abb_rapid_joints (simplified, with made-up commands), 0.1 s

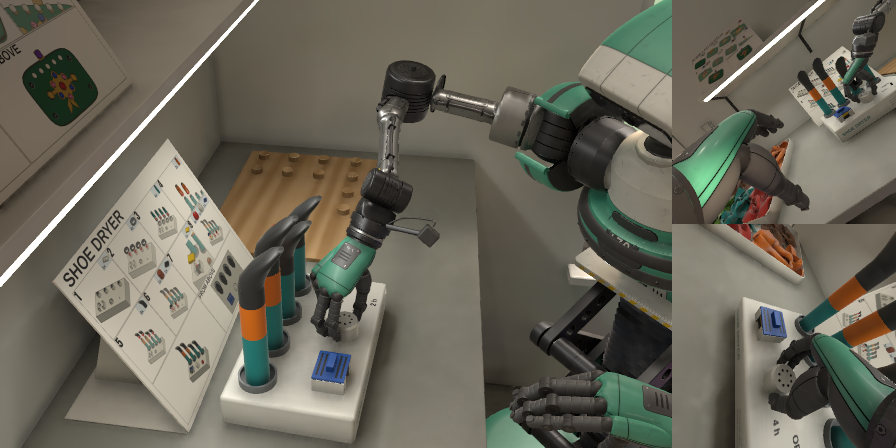R joints 120 53 -106 109 70 -57 49, 592 -149 78, 0 0 -100, 97 26 0, 38, tips 15 20 124, 24 73 125, 6 73 125, -9 41 57, -21 41 52. L joints 34 45 12 114 93 -67 -29, 553 245 202, 41 -46 -79, -52 59 -62, 96, tips 15 12 123, 21 -106 124, 4 -106 125, -13 -107 122, -28 -104 102. Torso joints 138. Base. Camera 1035 565 806, -43 -72 -54, -86 51 1
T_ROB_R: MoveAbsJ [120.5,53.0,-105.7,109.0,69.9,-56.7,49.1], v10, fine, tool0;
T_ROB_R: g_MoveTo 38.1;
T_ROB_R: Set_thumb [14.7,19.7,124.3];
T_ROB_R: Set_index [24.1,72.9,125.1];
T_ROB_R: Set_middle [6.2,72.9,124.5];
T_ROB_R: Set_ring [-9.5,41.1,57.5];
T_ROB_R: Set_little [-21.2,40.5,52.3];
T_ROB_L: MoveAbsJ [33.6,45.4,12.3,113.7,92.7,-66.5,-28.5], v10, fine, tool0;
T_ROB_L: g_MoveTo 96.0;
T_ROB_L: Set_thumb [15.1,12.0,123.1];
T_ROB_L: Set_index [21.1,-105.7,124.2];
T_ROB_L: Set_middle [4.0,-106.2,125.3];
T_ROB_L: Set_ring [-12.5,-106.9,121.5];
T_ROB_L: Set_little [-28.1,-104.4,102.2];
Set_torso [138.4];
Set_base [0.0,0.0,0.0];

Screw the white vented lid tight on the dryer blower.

T_ROB_R: MoveAbsJ [120.3,51.9,-105.8,109.6,66.6,-59.9,57.0], v50, fine, tool0;
T_ROB_R: g_MoveTo 23.3;
T_ROB_R: Set_thumb [16.0,31.5,122.4];
T_ROB_R: Set_index [23.4,68.1,124.3];
T_ROB_R: Set_middle [6.1,69.1,123.6];
T_ROB_R: Set_ring [-10.5,42.0,56.6];
T_ROB_R: Set_little [-21.2,41.4,51.4];
T_ROB_L: MoveAbsJ [33.7,45.4,12.2,113.6,92.7,-66.5,-28.5], v10, fine, tool0;
Set_base [0.0,-0.1,0.0];
